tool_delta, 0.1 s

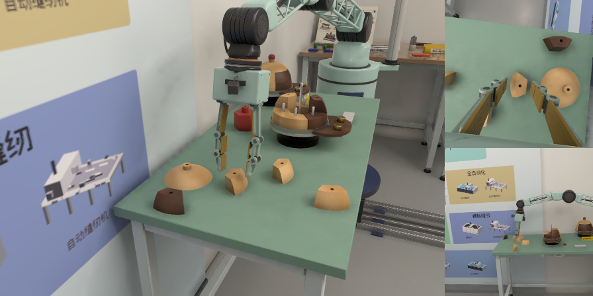R 25 443 839, -8 98 -18, -90 0 43, 66. Base. Camera 512, -1 43 90, 100 2 0

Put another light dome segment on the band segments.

R496499520500500500500
